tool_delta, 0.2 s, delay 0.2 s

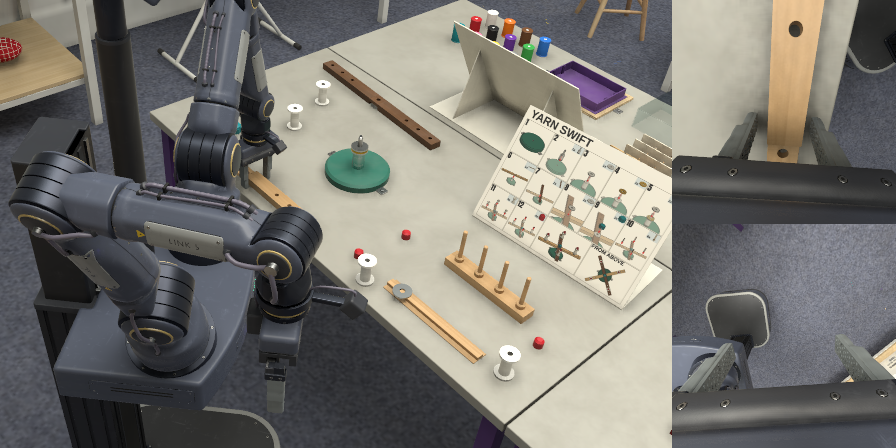R -14 845 668, 0 100 0, -8 0 -100, 110. L -118 1246 1577, 0 100 0, -76 0 -65, 57. Base. Camera 1260, 5 66 75, 100 -7 0

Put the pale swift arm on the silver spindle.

R500500500 L499500500500500500463 B500500500
